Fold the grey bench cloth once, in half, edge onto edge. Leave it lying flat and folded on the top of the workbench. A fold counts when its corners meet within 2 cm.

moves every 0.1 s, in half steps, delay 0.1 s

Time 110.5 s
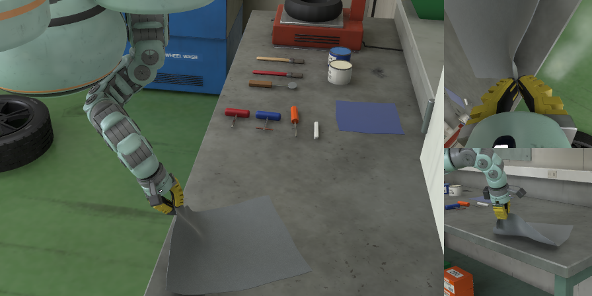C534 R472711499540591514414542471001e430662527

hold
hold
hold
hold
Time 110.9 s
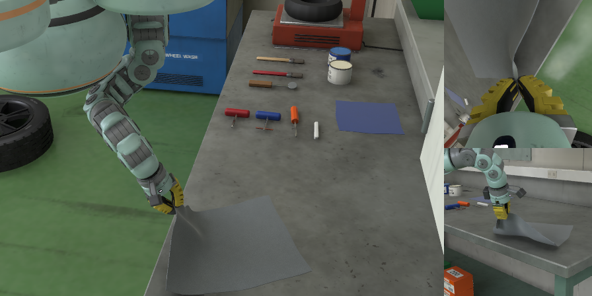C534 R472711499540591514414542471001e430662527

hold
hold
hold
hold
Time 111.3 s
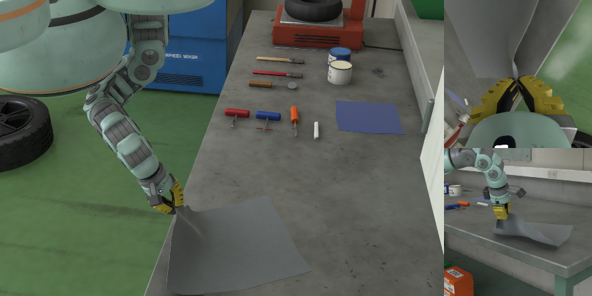C534 R472711499540591514414542471001e430662527

hold
hold
R526476509496504509500e507480496
R554454522494508516500
R570454527493506519500
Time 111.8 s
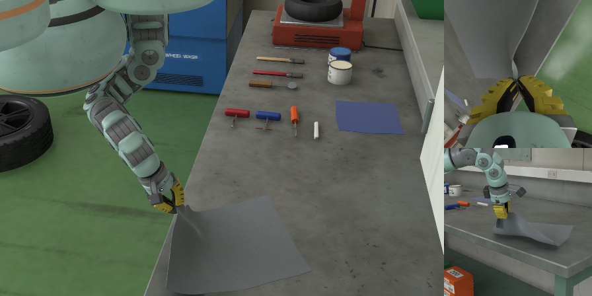C534 R474709500538592513413540471001e430660527

R574464526494502521500e553478466
R579474527495500520500e564476456
R581482526495500518500e579484458
R581492528493500519500
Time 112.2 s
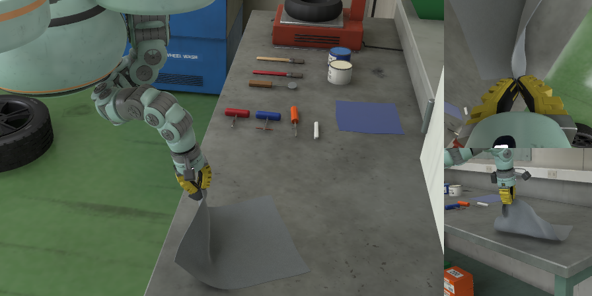C534 R490701506524597507407525472001e441655520

R582502530493500519500
R579512529495500518500
R576520526495500518500
R574530524493500519500
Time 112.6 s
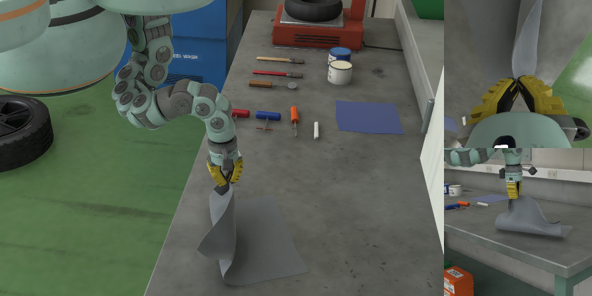C534 R508701513510599503405510471001e463656515

R569538524493500519500
R561546522492500517500
R553552518492500517500
R546558514492500517500
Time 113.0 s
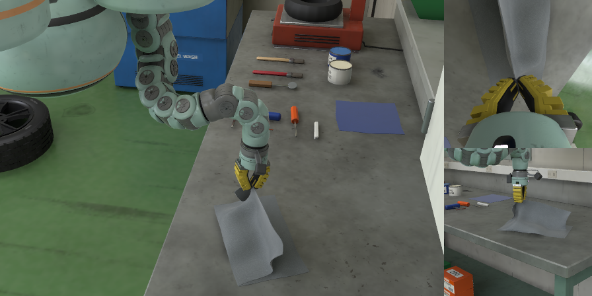C534 R523710518495600499404495472001e485659520

R536560510492500517500
R523560506492498515500e561526551
R514556504493498512500e549526548
R513546502495500510500
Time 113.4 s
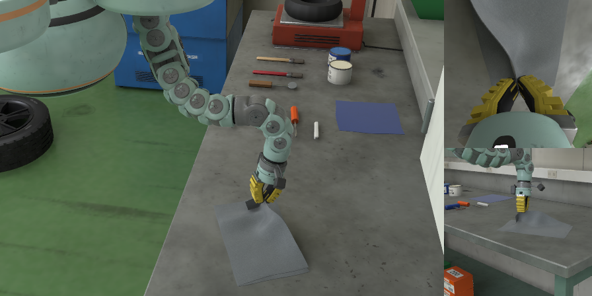C534 R531724521480598495406480472001e501664530

R526530505497500505500
R529516506
R516510506499498498500
hold
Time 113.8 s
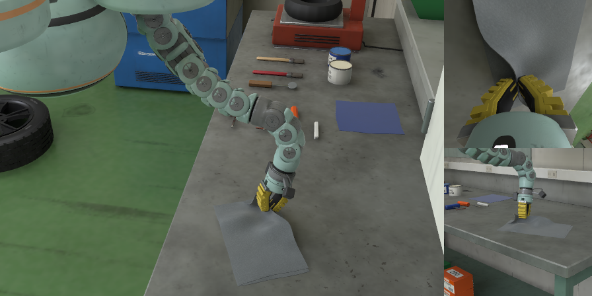C534 R535731523474596493408473473002e514663539

hold
hold
hold
hold
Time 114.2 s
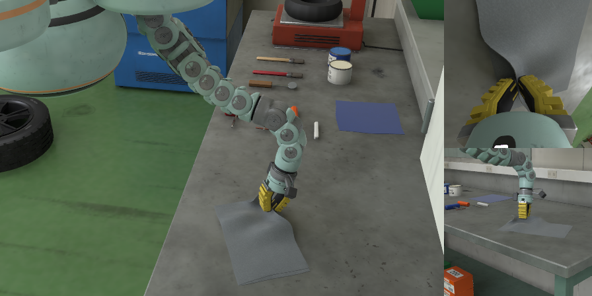C534 R536731523475597492408474472002e514663540

hold
hold
R499502498500500500525
hold
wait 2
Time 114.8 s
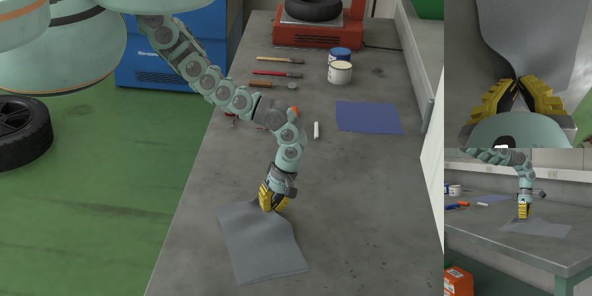C534 R536731523475597492408474472004e514663540

hold
hold
R500498500500500500509
R507480502
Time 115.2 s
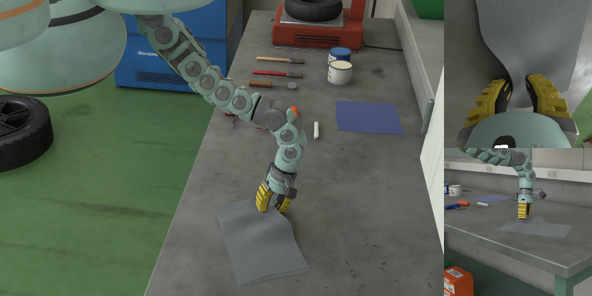C534 R536732523475597492408474472031e514663540

R513456502500500500509
R511448501502500493500
R502448499504500486500
R495450497506500484500e451486454
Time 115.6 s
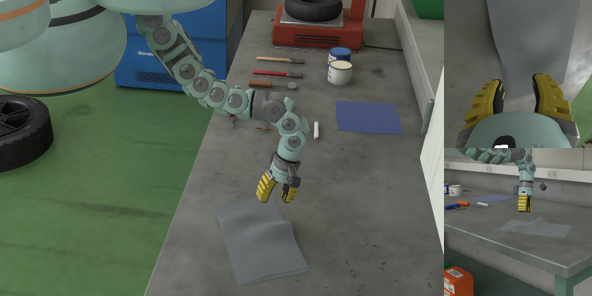C534 R538722523479598493407478472047e511661537

R496460501506500486500e465482464
R498480501
hold
hold
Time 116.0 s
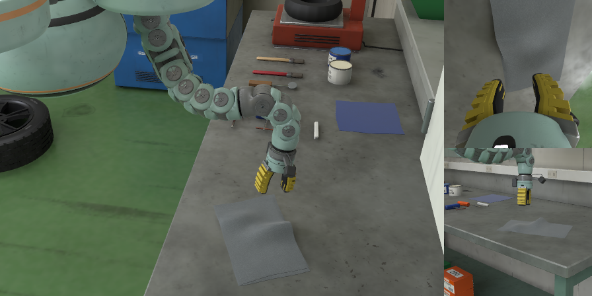C534 R537715523487599496405486471047e503659530

hold
R477508480501500498487
R455518459502500493476
R441526448504500491500
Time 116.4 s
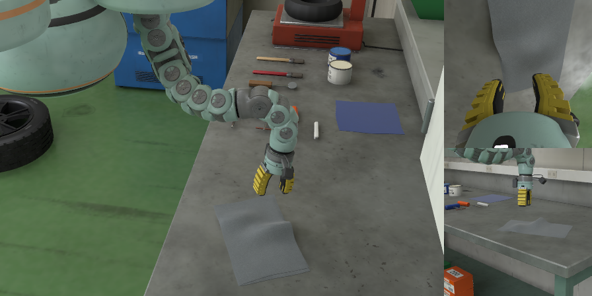C534 R534716520489599496405488471047e502659528

R447524453504500491464
R448524451504500491500
R448522451504500491460
R446522451502500491465
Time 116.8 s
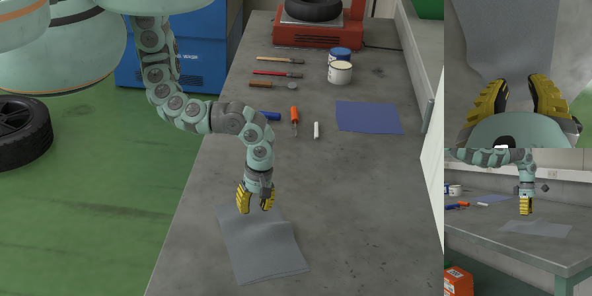C534 R522722509496600499404495471030e487662520

R452526456502500493500
R475534472503500495500
R501540489
R513536502
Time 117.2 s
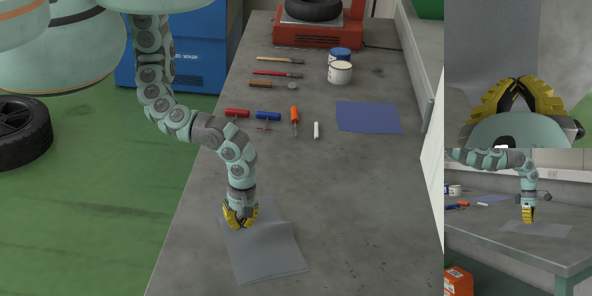C534 R515729501500600501404500471000e478664516

R516530506
R516520504
R518514503
R533504505
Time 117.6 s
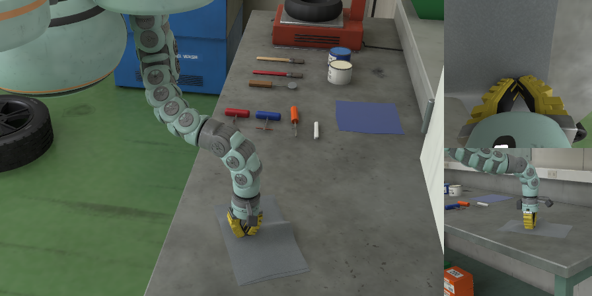C534 R518735502500600501404500471000e483667519

R550498506
R558496506
R557498508
R555500509
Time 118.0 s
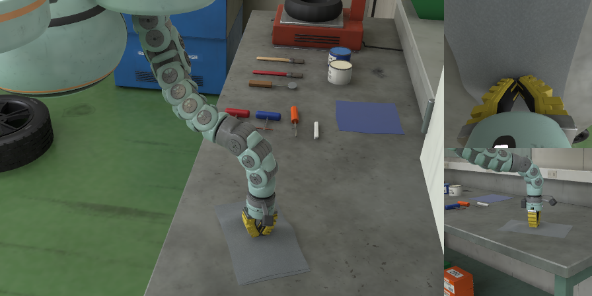C534 R528735503500600501404500471000e494666522

R555500509498502499500
R553500512499502498500e576468517
R549502511500500500500e571466500
R534498503e544474493
